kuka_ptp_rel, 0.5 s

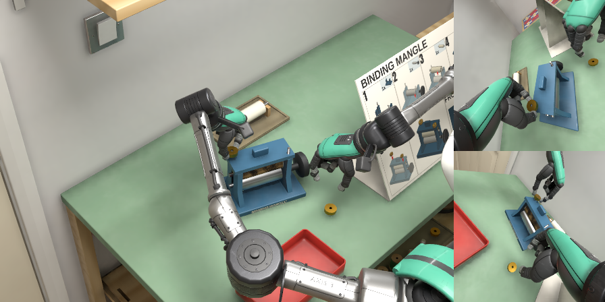R joints 115 32 -87 124 -114 83 -103, 455 23 922, 0 0 -100, 96 29 0, 26, tips 15 18 125, 16 75 126, 6 44 74, -10 40 66, -21 39 59. L joints 106 36 -73 66 110 -80 -46, 641 139 957, 1 0 -100, -24 97 0, 11, tips 13 -28 124, 15 -65 125, 7 -45 63, -10 -43 56, -22 -42 51. Torso joints 147. Base. Camera -108 850 1967, 52 -49 -70, -68 -74 1

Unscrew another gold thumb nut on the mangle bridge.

R: PTP_REL {A1 -0.06, A2 0.01, A3 -0.04, A4 -0.16, A5 -0.01, A6 -0.10, A7 -0.13}
L: PTP_REL {A1 0.03, A2 -0.29, A3 0.06, A4 -0.67, A5 0.01, A6 -0.07, A7 -0.37}
L: GRIP(17.0)
L: SET_thumb({thumb_x -5.5, thumb_y 14.0, thumb_z 2.9})
L: SET_index({index_x -1.9, index_y -14.2, index_z 3.4})
L: SET_middle({middle_x 0.0, middle_y 0.5, middle_z 1.0})
